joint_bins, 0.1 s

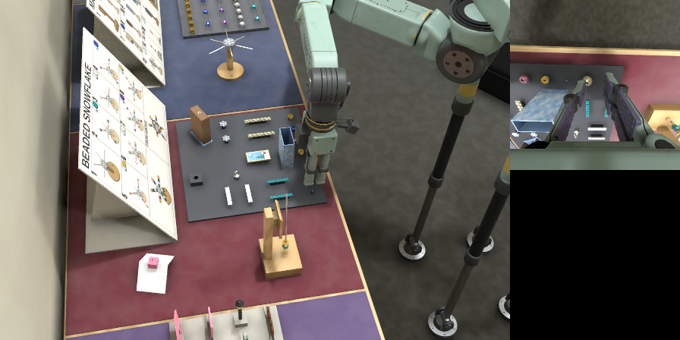R joints 45 96 -82 127 -83 91 -98, 596 129 47, 5 1 -100, -2 100 1, 30. Torso joints 615. Base. Camera 878 1019 1110, -11 -65 -75, -98 17 0

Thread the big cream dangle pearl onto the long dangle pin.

130 128 128 128 130 129 127 64 128 128 128 128
